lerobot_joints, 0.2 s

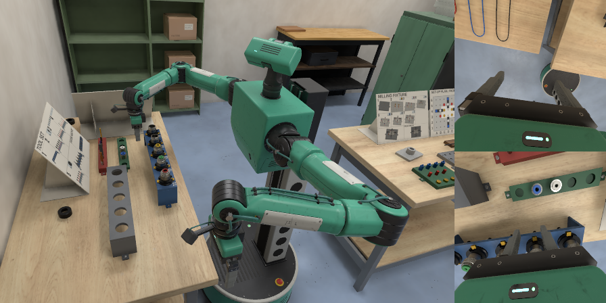R joints 87 62 -89 107 -92 89 -134, 551 -342 158, -1 0 -100, -1 -100 0, 44. L joints 8 100 4 108 103 -98 18, 437 548 306, 0 0 -100, 0 -100 0, 110. Torso joints 629. Base. Camera 640 979 960, -33 -76 -56, -94 34 9
{"right_j1.pos": 86.6, "right_j2.pos": 61.9, "right_j3.pos": -88.9, "right_j4.pos": 107.3, "right_j5.pos": -91.7, "right_j6.pos": 88.7, "right_j7.pos": -134.1, "right_grip.pos": 40, "left_j1.pos": 8.1, "left_j2.pos": 99.5, "left_j3.pos": 3.7, "left_j4.pos": 107.9, "left_j5.pos": 102.7, "left_j6.pos": -98.1, "left_j7.pos": 18.4, "left_grip.pos": 100, "t1.pos": 628.9, "forward.pos": 0.0, "left.pos": 0.0, "turn_left.pos": 0.0}

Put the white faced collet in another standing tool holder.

{"right_j1.pos": 85.9, "right_j2.pos": 61.5, "right_j3.pos": -90.4, "right_j4.pos": 98.8, "right_j5.pos": -92.5, "right_j6.pos": 86.2, "right_j7.pos": -142.2, "right_grip.pos": 40, "left_j1.pos": 7.9, "left_j2.pos": 99.6, "left_j3.pos": 3.8, "left_j4.pos": 107.8, "left_j5.pos": 102.8, "left_j6.pos": -98.1, "left_j7.pos": 18.4, "left_grip.pos": 100, "t1.pos": 628.9, "forward.pos": 0.0, "left.pos": 0.1, "turn_left.pos": 0.0}
